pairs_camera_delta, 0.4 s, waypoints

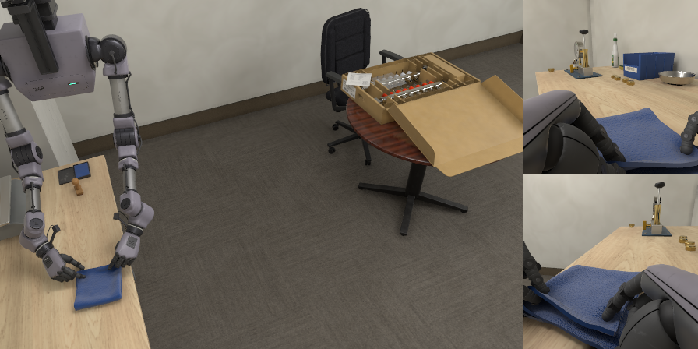R -674 365 1625, 67 50 55, 32 48 -82, 25, tips 16 19 124, 23 73 125, 5 44 74, -11 40 66, -27 38 60. L -553 340 1615, -53 81 26, -18 -41 89, 0, tips 14 -37 125, 21 -49 125, 5 -45 62, -12 -43 56, -28 -40 50. Base. Camera 1322, -4 -76 -65

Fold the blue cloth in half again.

R: position x=+1 y=+1 z=-1 rotation rx=-0.1 ry=+0.0 rz=+0.0 grip=-6 thumb thumb_x=-1 thumb_y=+5 thumb_z=+0 index index_x=+0 index_y=-3 index_z=+0 middle middle_x=+0 middle_y=+0 middle_z=+0 ring ring_x=+0 ring_y=+0 ring_z=+0 little little_x=+0 little_y=+0 little_z=+0 | L: position x=+0 y=+0 z=+0 thumb thumb_x=+3 thumb_y=-18 thumb_z=-6 index index_x=-1 index_y=+13 index_z=-6 middle middle_x=+0 middle_y=+0 middle_z=+1 ring ring_x=+0 ring_y=+0 ring_z=+0 little little_x=+0 little_y=+1 little_z=+1
